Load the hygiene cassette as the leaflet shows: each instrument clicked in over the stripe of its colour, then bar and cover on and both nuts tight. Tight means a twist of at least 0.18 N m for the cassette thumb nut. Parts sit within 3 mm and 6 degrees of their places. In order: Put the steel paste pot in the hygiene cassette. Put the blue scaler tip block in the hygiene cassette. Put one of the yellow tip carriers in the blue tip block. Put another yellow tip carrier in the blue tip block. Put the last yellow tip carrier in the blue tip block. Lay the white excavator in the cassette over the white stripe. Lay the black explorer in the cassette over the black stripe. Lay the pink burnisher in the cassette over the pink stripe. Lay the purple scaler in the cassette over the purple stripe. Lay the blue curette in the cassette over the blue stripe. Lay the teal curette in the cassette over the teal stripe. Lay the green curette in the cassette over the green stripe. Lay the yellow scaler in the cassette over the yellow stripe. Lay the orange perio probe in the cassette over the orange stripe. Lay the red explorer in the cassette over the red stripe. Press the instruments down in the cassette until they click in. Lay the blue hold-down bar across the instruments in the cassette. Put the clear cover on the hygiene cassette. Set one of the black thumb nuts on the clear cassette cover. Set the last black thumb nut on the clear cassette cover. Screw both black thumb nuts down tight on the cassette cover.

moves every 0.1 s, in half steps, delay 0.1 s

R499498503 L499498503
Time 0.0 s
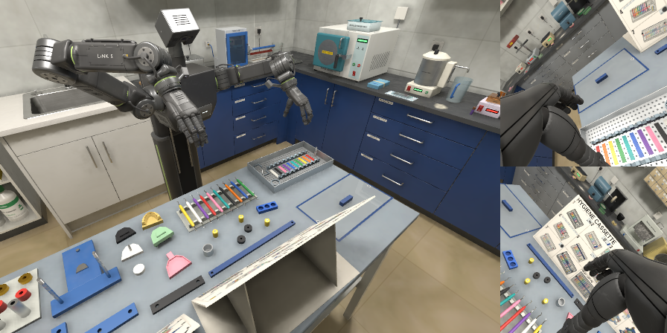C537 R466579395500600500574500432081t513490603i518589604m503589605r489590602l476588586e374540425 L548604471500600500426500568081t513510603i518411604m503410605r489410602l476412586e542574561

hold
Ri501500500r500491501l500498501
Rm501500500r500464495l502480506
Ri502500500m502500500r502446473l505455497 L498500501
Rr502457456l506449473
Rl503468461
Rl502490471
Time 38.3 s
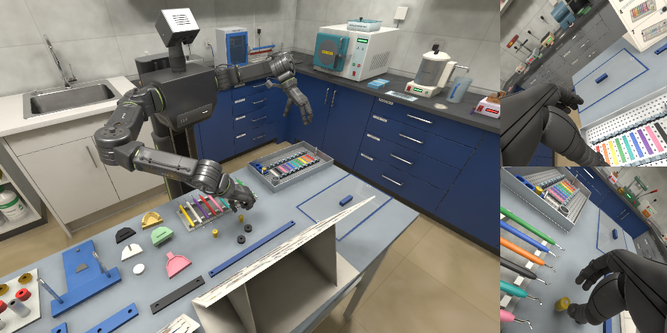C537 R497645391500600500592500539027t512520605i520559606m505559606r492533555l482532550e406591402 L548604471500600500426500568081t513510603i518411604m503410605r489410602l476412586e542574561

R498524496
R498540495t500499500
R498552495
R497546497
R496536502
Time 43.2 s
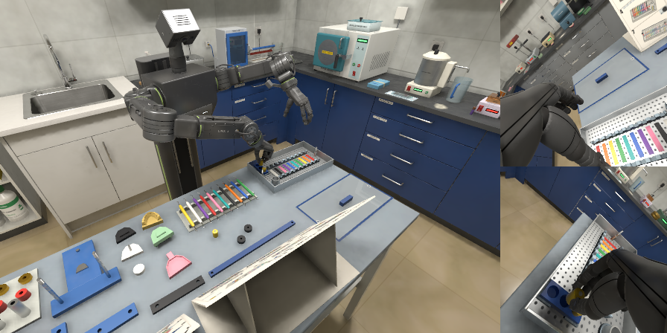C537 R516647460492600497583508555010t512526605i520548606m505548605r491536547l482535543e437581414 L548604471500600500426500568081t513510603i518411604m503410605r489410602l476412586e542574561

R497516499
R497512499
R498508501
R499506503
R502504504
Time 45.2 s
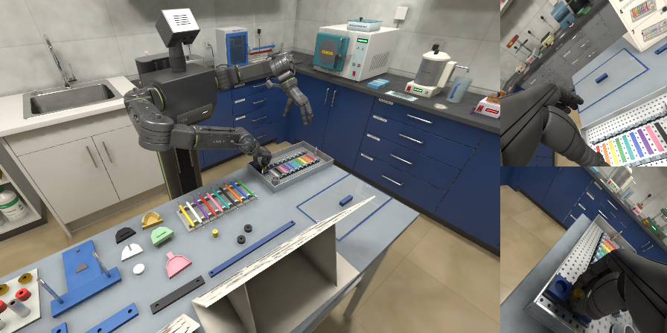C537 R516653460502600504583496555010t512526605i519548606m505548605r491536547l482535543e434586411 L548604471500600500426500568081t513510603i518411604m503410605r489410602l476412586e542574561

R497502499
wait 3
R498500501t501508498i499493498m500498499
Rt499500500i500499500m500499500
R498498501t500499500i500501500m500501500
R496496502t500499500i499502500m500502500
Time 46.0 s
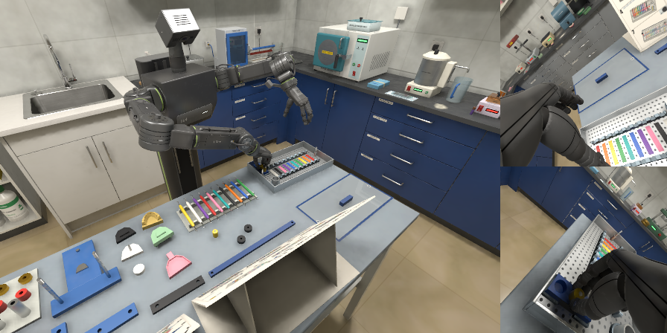C537 R516653460502600504583496555012t512524605i520549607m505548606r491536547l482535543e434586411 L548604471500600500426500568081t513510603i518411604m503410605r489410602l476412586e542574561

R496488502t500499500i499502500m500503500
R496476500t500498500i499503500m500503500
R494454492t500493499i500510499m500509500r500499503l500500502
R490436478t500495499i501508499l500499503
R477432449500504500500t500498499r500498506l500498505
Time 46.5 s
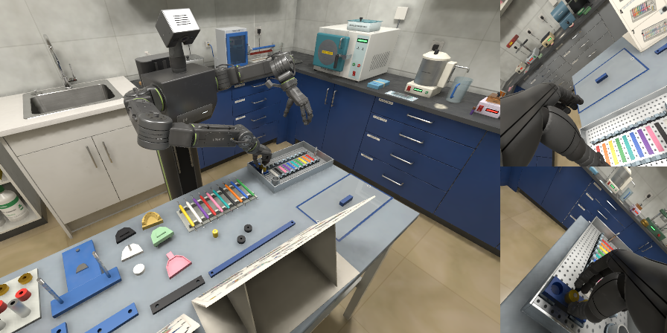C537 R515648459502600503583496555026t512519605i519558606m505557606r492535549l482534544e432584411 L548604471500600500426500568081t513510603i518411604m503410605r489410602l476412586e542574561

R461440417498506501500i501501500r500500504e432482471
R444458385498508501500r500500502l500500503e412492465
R433474364498508501500r500500502l501500501e399502464
R426486349499510503500r500499503l501500501
R423494342499510503500l500500501
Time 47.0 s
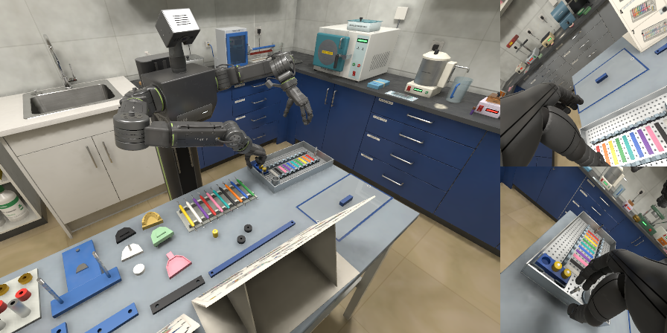C537 R507640441502600503585497552027t512519604i520559606m505559606r492534553l482533549e420582406 L548604471500600500426500568081t513510603i518411604m503410605r489410602l476412586e542574561

R422496340499512503500l500500501
R422498340499512503500m500499499l500500501e413524486
R424500339496512502500e424516492
R424502339496510502500e441512496
R425502341496510502500
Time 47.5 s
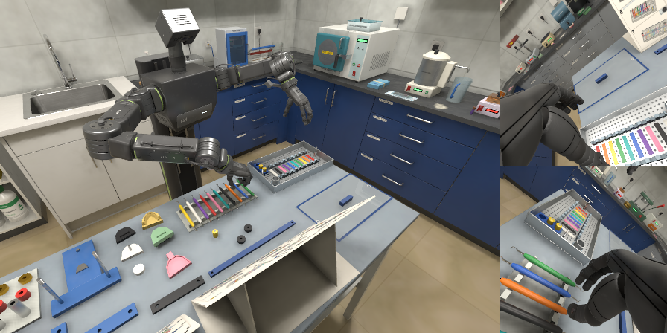C537 R493639410501600502589498545027t512519604i520559606m505558605r492534556l482533550e401586401 L548604471500600500426500568081t513510603i518411604m503410605r489410602l476412586e542574561

R425504345497510503500
R430514358
R438526374498506501500
R453530405498504501500
R466528434
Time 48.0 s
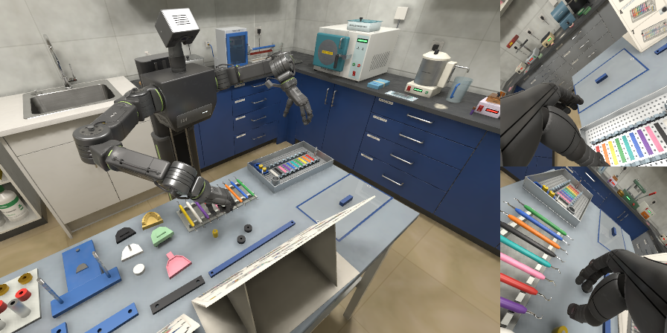C537 R480642381501600501591499540027t512519604i520559606m505558605r492534556l482533550e393590401 L548604471500600500426500568081t513510603i518411604m503410605r489410602l476412586e542574561

R480520465
hold
R496502495
hold
hold
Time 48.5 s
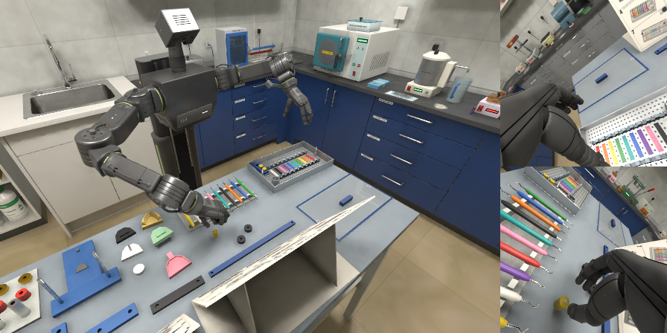C537 R477645375500600501592499540027t512519604i520559606m505558605r492534556l482533550e393592401 L548604471500600500426500568081t513510603i518411604m503410605r489410602l476412586e542574561

hold
hold
hold
R500498504
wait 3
R497510503t500499500i500502499m500503500
R495524504
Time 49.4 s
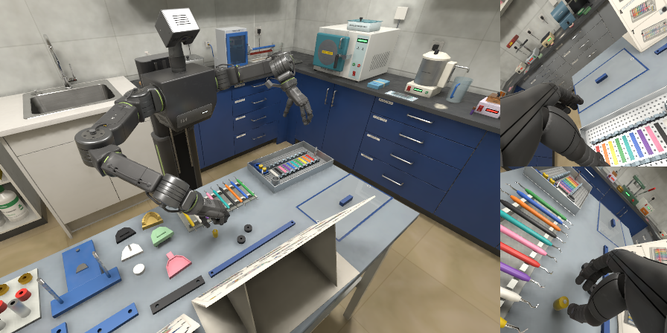C537 R477645375500600500592500540027t512519604i520559606m505558605r492534556l482533550e393592401 L548604471500600500426500568081t513510603i518411604m503410605r489410602l476412586e542574561

R495542502e506512499
R495552502
R497548503
R497534503
R500520504
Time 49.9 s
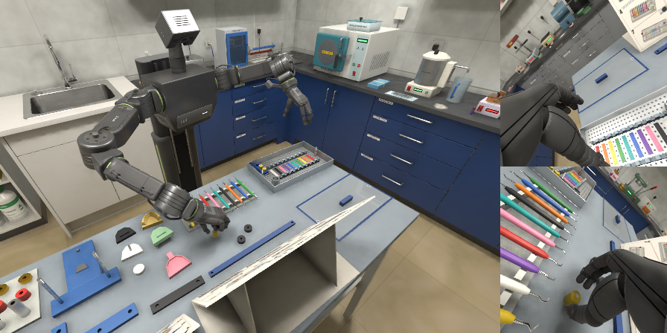C537 R476653375500600500592500540030t512519604i520561605m505561605r492534556l482533550e394595401 L548604471500600500426500568081t513510603i518411604m503410605r489410602l476412586e542574561

hold
hold
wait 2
Rt500504500i500496500m500496500
R498500501
Rt500504500m500496500
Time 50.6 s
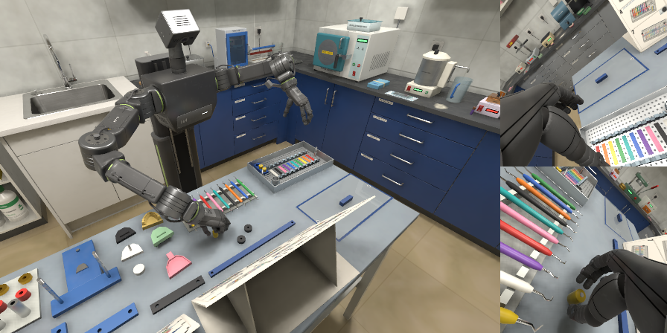C537 R476655375500600500592500540029t512519604i520560605m505560605r492534556l482533550e394596401 L548604471500600500426500568081t513510603i518411604m503410605r489410602l476412586e542574561

Rt500504500i500497500m500496500
Ri500497500m500496500
Rt500503500i500497500m500496500
Rt500503500i500497500m500496500
Rt500503500i500497500m500496500
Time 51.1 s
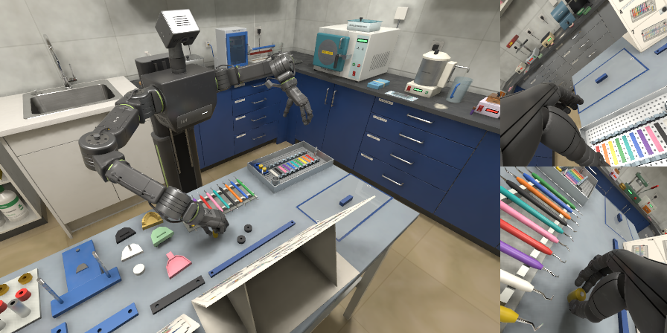C537 R476655375500600500592500540017t512525604i520554605m505554605r492534556l482533550e394596401 L548604471500600500426500568081t513510603i518411604m503410605r489410602l476412586e542574561

Rt500503500i500497500m500495500
Rt500499500i500496500m500501500
R499494503
R498488501t500499500i500496501
R499468503i500496500
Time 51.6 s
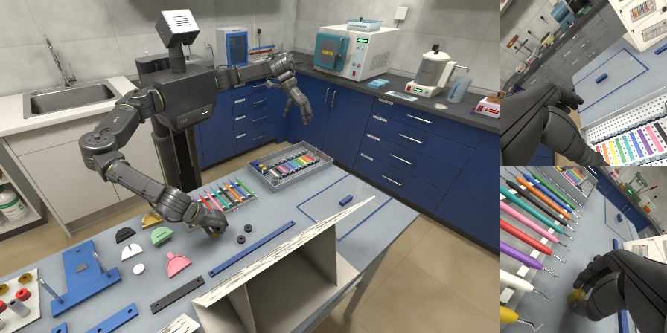C537 R476655375500600500592500540014t512525605i520550605m505552605r492534556l482533550e394596401 L548604471500600500426500568081t513510603i518411604m503410605r489410602l476412586e542574561

R500442504i500494500
R506424519t500503499i499498499m500499499
R515416539500498500500t501509498i499497499m500497499r500500499l500500499
R530424572500496500500t501510498m500497499r500500497l500500498e498462501
R543442606499492498500i499496498m500497499l501500498e506466499
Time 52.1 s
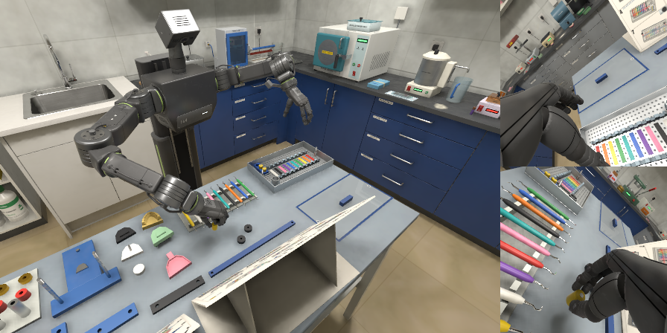C537 R477645377500600500592500540012t512525604i520547606m505552605r492534555l482533550e393592401 L548604471500600500426500568081t513510603i518411604m503410605r489410602l476412586e542574561

R553464634501490497500t501508498i498494498m500496499l501500498e515470500
R558480649501490497500t502509497r500500498l501501498
R562490659504490498500t502511496i498493497m499495498r500500498
R561494663502490499500t502513496m499495498r500500498l500500498
R560498666504490498500t502514496i499492497m499494498r500500498l500500498
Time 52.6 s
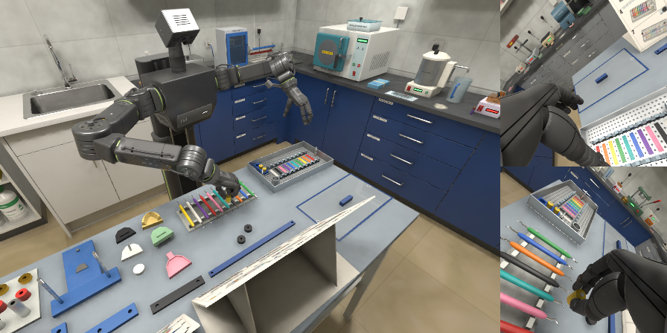C537 R487637401501600500589499545010t512527604i520547606m505551605r492534552l483534546e394586401 L548604471500600500426500568081t513510603i518411604m503410605r489410602l476412586e542574561

R558500665503490497500r500500498e566480506
R558500665503488497500m500494497r500500498l500500498e584478511
R560502664501488497500r500501498l500501498e595474517
R561504663501490497500e605478524
R561506657501490497500e610478532
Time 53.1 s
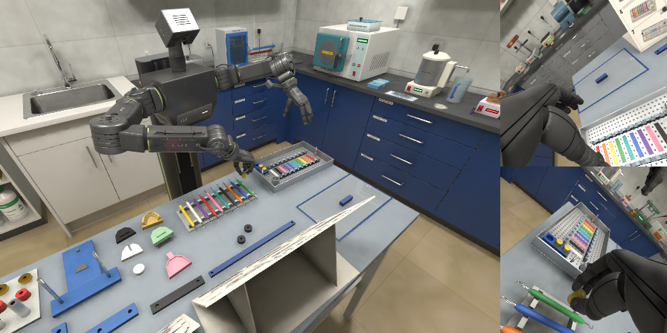C537 R499637432502600501586498551009t512528604i521546605m505551605r492534549l482534544e408582403 L548604471500600500426500568081t513510603i518411604m503410605r489410602l476412586e542574561

R556516646503492497500
R549532629r500501499
R538540606
R527540576502498499500
R517530547
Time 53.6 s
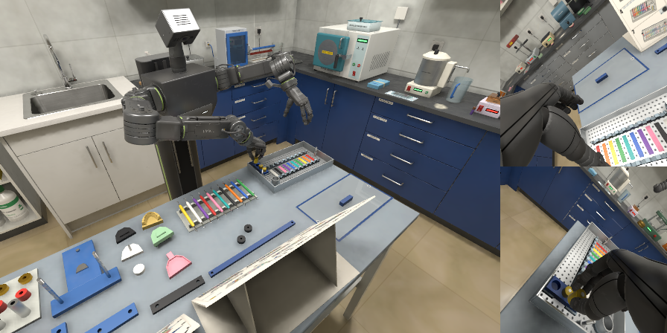C537 R510641459503600501583497555008t512528604i521546605m505551605r492535547l482535543e428580409 L548604471500600500426500568081t513510603i518411604m503410605r489410602l476412586e542574561

R507518525
Rt500508497i498496498m500495498r499501499
hold
hold
Ri499496499
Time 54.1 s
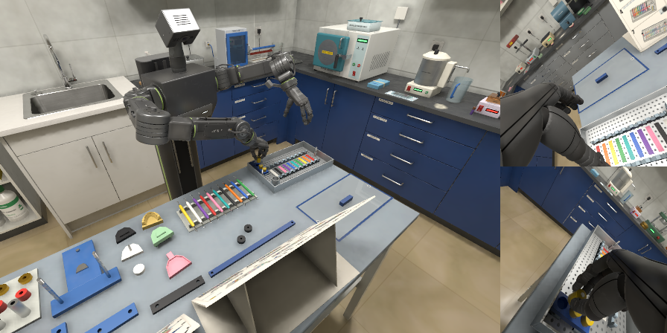C537 R513645465503600502583497555009t512527604i520546605m505551605r491536547l482535543e433581411 L548604471500600500426500568081t513510603i518411604m503410605r489410602l476412586e542574561

hold
hold
hold
R497500497
hold
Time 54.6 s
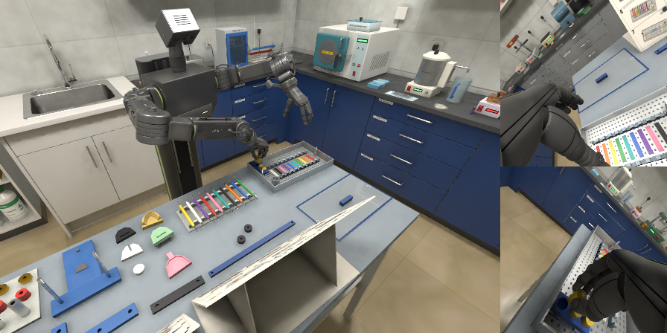C537 R513645465503600502583496555009t512527604i520546605m505551605r491536547l482535543e433581411 L548604471500600500426500568081t513510603i518411604m503410605r489410602l476412586e542574561

hold
hold
hold
R497500503496500506500
R497500508492500512500
R498502510490500517500
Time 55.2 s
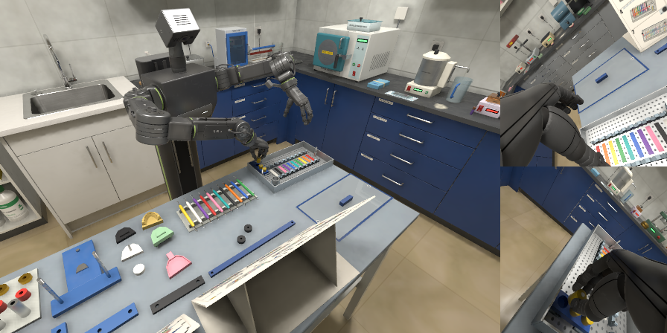C537 R512646465501600501583498555009t512527604i520546605m505551605r491536547l482535543e433581411 L548604471500600500426500568081t513510603i518411604m503410605r489410602l476412586e542574561

R498504510488500518500e532482523
R495512509491500515500
R495518504
R495520502
R496516500
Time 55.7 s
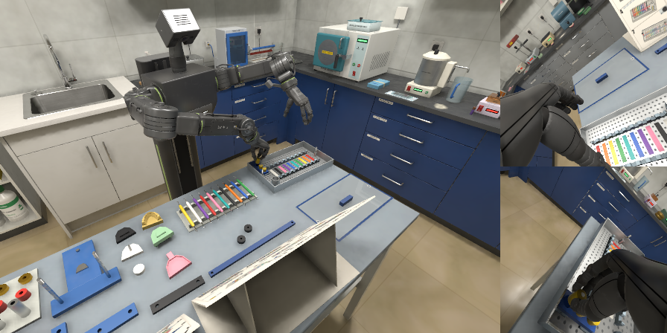C537 R512648466491600496583510555009t512527604i520546605m505551605r491536547l482535543e438579415 L548604471500600500426500568081t513510603i518411604m503410605r489410602l476412586e542574561

R496510502
R498508501
R499504503
R502504504
R501502502504500494500
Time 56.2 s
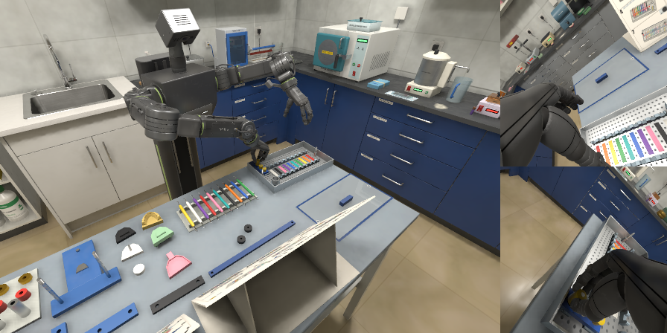C537 R512650466491600496583510555009t512527604i520546605m505551605r491536547l482535543e439580415 L548604471500600500426500568081t513510603i518411604m503410605r489410602l476412586e542574561

R497502499508500488500
R492502497512500482500
R489502496513500479500
R490506498511500484500
R493508499
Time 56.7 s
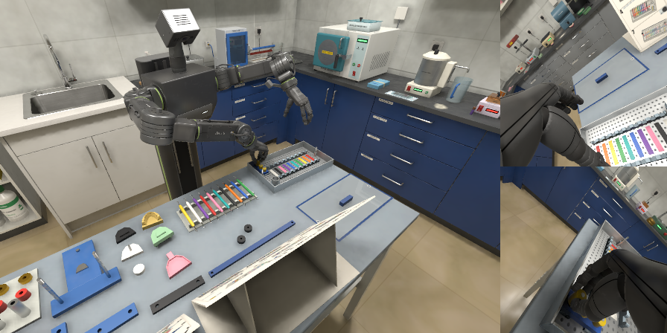C537 R512651466500600501583499555009t512527604i520546605m505551605r491536547l482535543e436582413 L548604471500600500426500568081t513510603i518411604m503410605r489410602l476412586e542574561

R496512500
R496512500
R496510502
hold
R496502502
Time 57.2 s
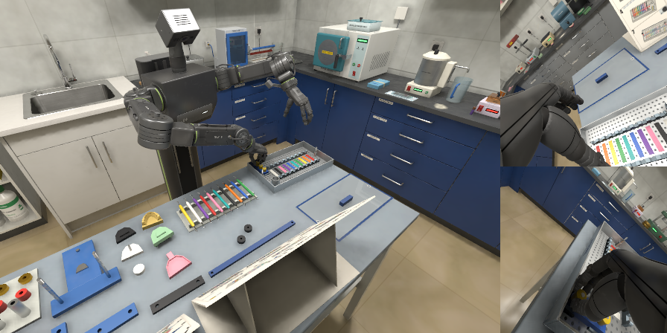C537 R512653466503600503583496555009t512527604i520546605m505551605r491536547l482535543e434585411 L548604471500600500426500568081t513510603i518411604m503410605r489410602l476412586e542574561

hold
hold
Rt500504499i500498499m500497498
R496498502t501500500i501500500m500499500
R496496502t500499500i500501500m500501500
R496494502t500499500i500502500m500502500
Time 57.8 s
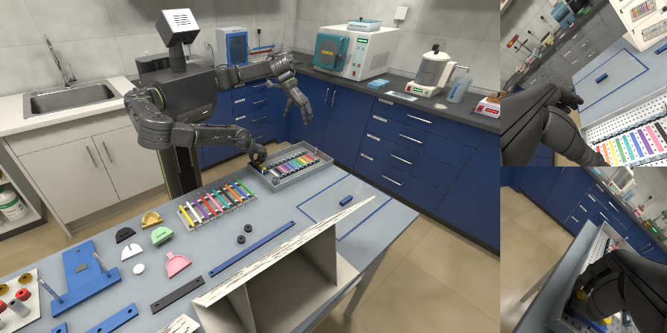C537 R512653466503600503583496555010t512526604i520546605m505551604r491536547l482535543e434585411 L548604471500600500426500568081t513510603i518411604m503410605r489410602l476412586e542574561

R496488502t500498500i500503500m500503500e501488502
R496480502t500498500i500504500m500503500
R493462499t500495500i501512500m500505500r500499503l500500502
R488444492t501496500i500514500l500499503
R474434470i500513500m501503501r500498506l500498505
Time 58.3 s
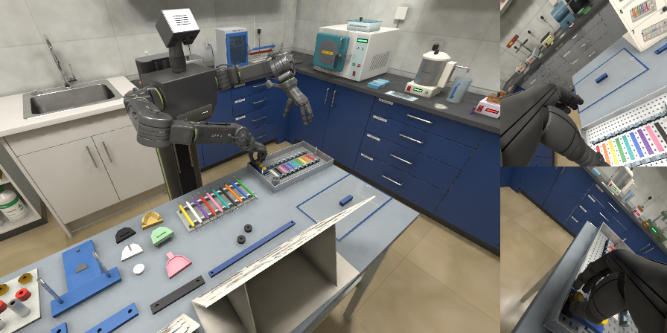C537 R511650466503600503583496555018t512523604i520551605m505556605r491536547l482535543e433583411 L548604471500600500426500568081t513510603i518411604m503410605r489410602l476412586e542574561

R456436445500498500500i499503500r500499503
R435452417i500498500l500500503e402492461
R417470397499496498500i500496500r500500502l501500501e380508457
R407486384r500499502l501500501e369516462
R404496383r500500502l501500501e368526469
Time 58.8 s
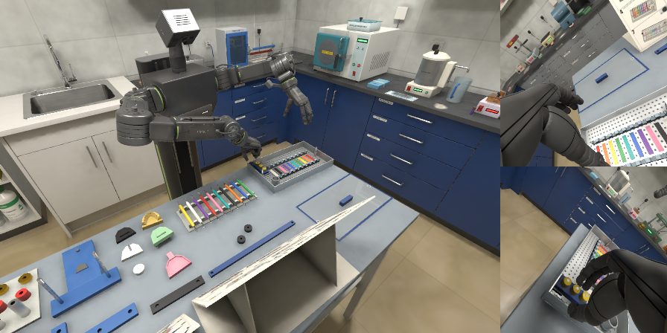C537 R503640455503600503583496556027t512520604i520560605m506559606r491534552l482533548e419579406 L548604471500600500426500568081t513510603i518411604m503410605r489410602l476412586e542574561

R409508389500498500500r500500502l500500501e379530479
R419514402l500500501
R436518425
R455516448
R474510470
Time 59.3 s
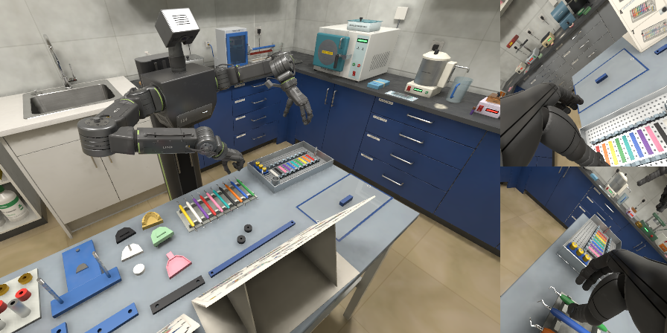C537 R486641434505600503582494557026t512520604i520558605m506559606r491534555l482533550e394585401 L548604471500600500426500568081t513510603i518411604m503410605r489410602l476412586e542574561

hold
hold
hold
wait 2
R498494501 L498494501
R499484503e504484500 L498484501e501486497
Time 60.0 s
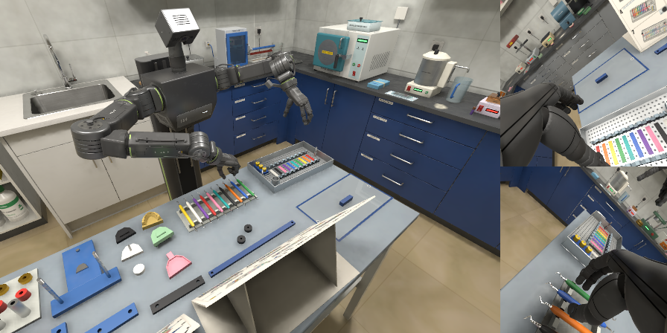C537 R484642431504600503582495557026t512520604i520558605m506559606r491534555l482533550e393586401 L548604471500600500426500568081t513510603i518411604m503410605r489410602l476412586e542574561

R499470503e504470500 L498470501e501472497
R499456503e504454500 L499456503e501458497
R498444501e503446501 L497444503e499448498
R498436501e502444499 L497434503e498444496
R498434501e502444499 L498432501e498442496
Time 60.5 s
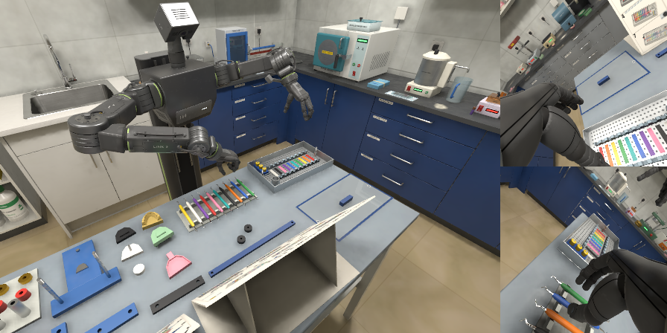C537 R484636431504600503582495557026t512520604i520558605m506559606r491534555l482533550e393580401 L548598471500600500426500568081t513510603i518411604m503410605r489410602l476412586e542568561

R498440501e502446499 L498438501e500446496
R499442503e502446499 L498442501e501446497
R499444503e502444499 L499444503e501444497
R499438503e502442499 L499438503e499440498
R497442503e502444499 L499442503e499444498
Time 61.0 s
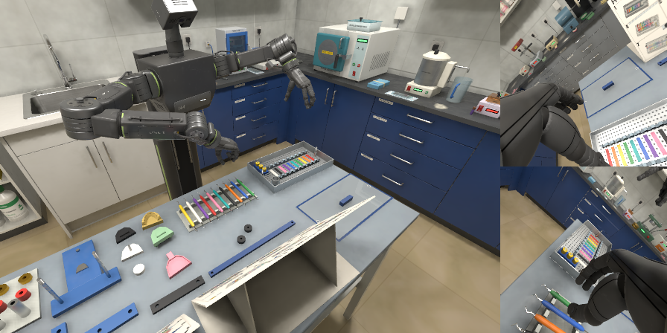C537 R484625431504600503582495557026t512520604i520558605m506559606r491534555l482533550e393569401 L548586471500600500426500568081t513510603i518411604m503410605r489410602l476412586e542557561

R496444502e502448499 L498444501e501448497
R498444501e502446499 L498444501e501446497
R498442501e504444500 L498442501e501442497
R498440501e504440500 L499440503e499440498
R499442503e504444500 L499442503e499444498
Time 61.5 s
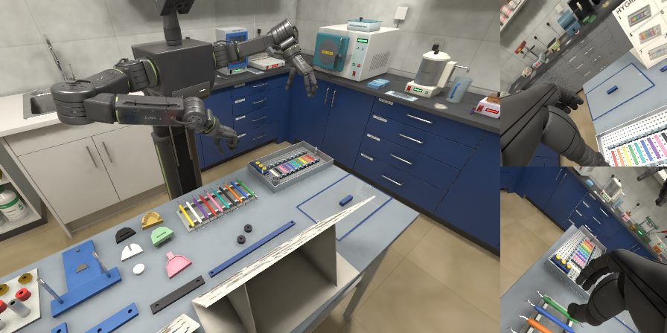C537 R484614431504600503582495557026t512520604i520558605m506559606r491534555l482533550e392558401 L548575471500600500426500568081t513510603i518411604m503410605r489410602l476412586e542546561

R499446503e504448500 L497446503e501448497
R499444503e504448500 L498444501e501446497
R498444501e504446498 L498444501e501446497
R498442501e502444499 L498440501e501444497
R498442501e503442501 L497442503e501442497
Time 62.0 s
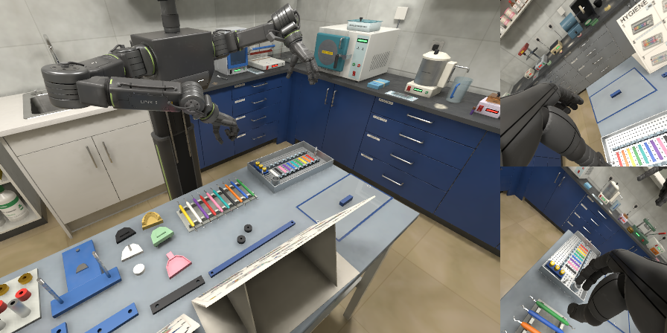C537 R484602431504600503582495557026t512520604i520558605m506559606r491534555l482533550e392545401 L548563471500600500426500568081t513510603i518411604m503410605r489410602l476412586e542533561

R499440503e504442500 L497440503e501442497
R499444503e504442500 L499444503e502442499
R499452503e504446500 L498452501e502446499
R498466501e504460500 L498466501e501460497
hold
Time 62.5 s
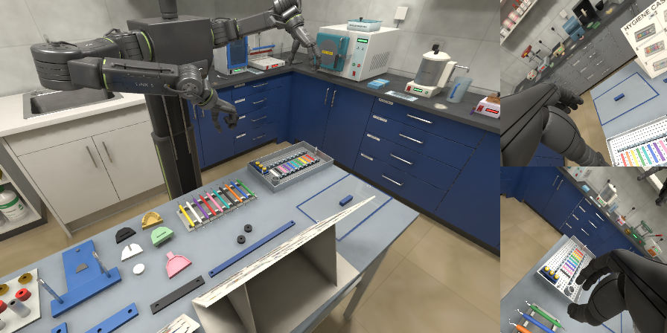C537 R484592431504600503582495557026t512520604i520558605m506559606r491534555l482533550e393536401 L548554471500600500426500568081t513510603i518411604m503410605r489410602l476412586e542524561

R496490502
hold
hold
hold
hold
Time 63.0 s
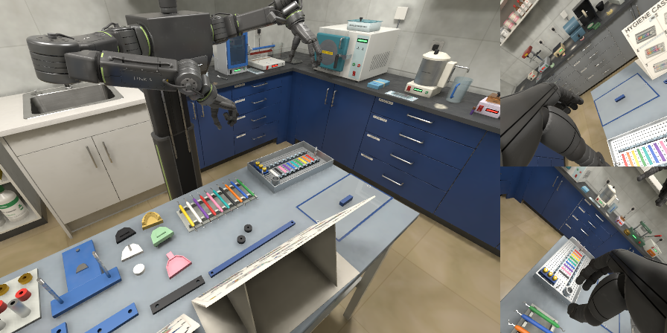C537 R484590431504600503582495557026t512520604i520558605m506559606r491534555l482533550e393533401 L548551471500600500426500568081t513510603i518411604m503410605r489410602l476412586e542521561

R492514492
R484534483
R469568464500498500500
R454598446
R441620432e462552504
R434634424500498500500
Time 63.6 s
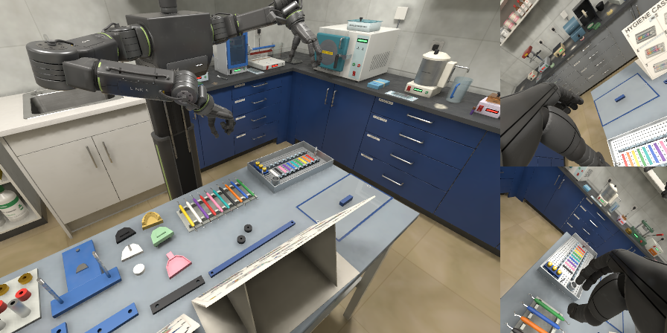C537 R480598426504600503581495558026t512520604i520558605m506559606r491534555l482533550e389538401 L548551471500600500426500568081t513510603i518411604m503410605r489410602l476412586e542521561

R431642419
R430646417
R430646417
R432640421498498501500 L499498503
R434624424e503560512
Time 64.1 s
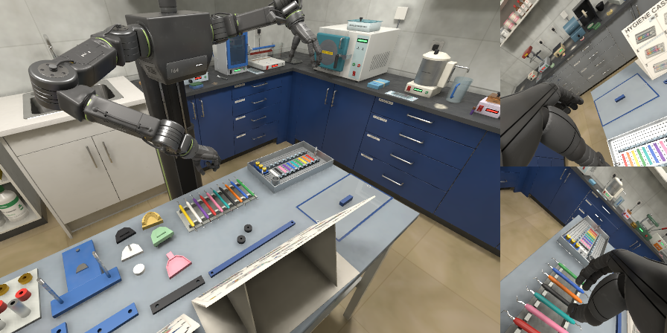C537 R467628409504600504581495559026t512520604i520558605m506559606r491534555l482533550e383553404 L548551471500600500426500568081t513510603i518411604m503410605r489410602l476412586e542521561

R441606430e509554511
R451580443e509542509
R463554457497500499500e510532507
R478530475
hold
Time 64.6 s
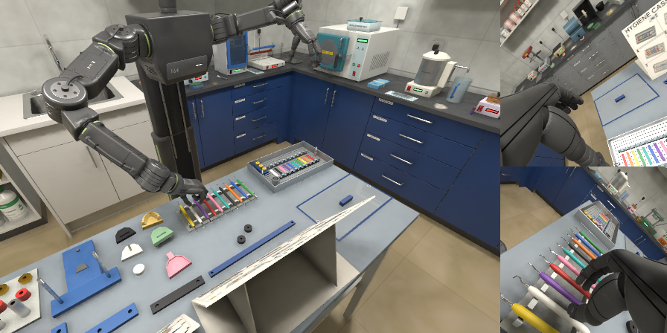C537 R457645397504600504580495559026t512520604i520558605m506559606r491534555l482533550e384560405 L548551471500600500426500568081t513510603i518411604m503410605r489410602l476412586e542521561

hold
hold
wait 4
R502498504
hold
hold
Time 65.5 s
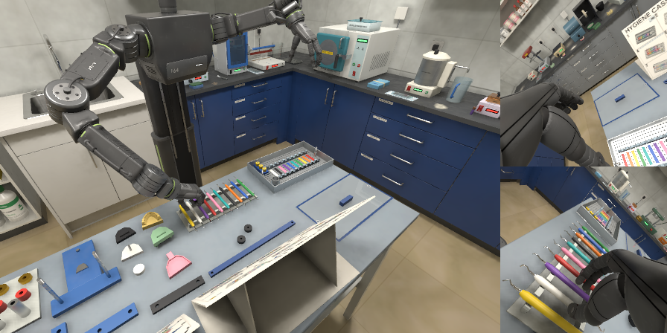C537 R456647396504600503580495559026t512520604i520558605m506559606r491534555l482533550e384561405 L548551471500600500426500568081t513510603i518411604m503410605r489410602l476412586e542521561

R499498503
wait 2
Rt500504500i500496500m500494499
R498500501
R498502501500502500500i500496500m500495500
R498506501t500503500i500497500
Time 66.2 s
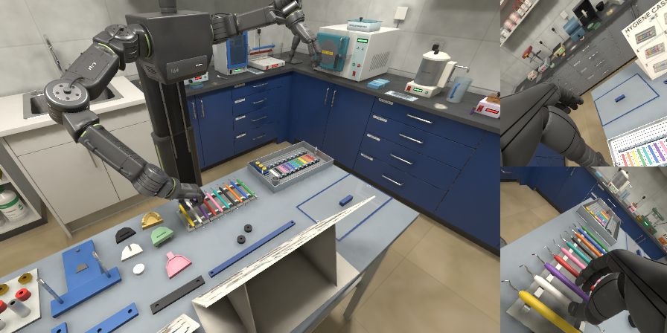C537 R456647396504600503580495559020t513522604i520556605m506555605r491534555l482533550e384561405 L548551471500600500426500568081t513510603i518411604m503410605r489410602l476412586e542521561

R498510501500504500500t501500500i499500500m499500500
R497514503t500505499i499498500m500497499r500500499l500500499
R497524503t500500501i500501500m500499500r500500501l501500500
R497532503t500504499i500498499m500497499r500501500
R499532503t500499500i501499500m500501500r500500501l500500501
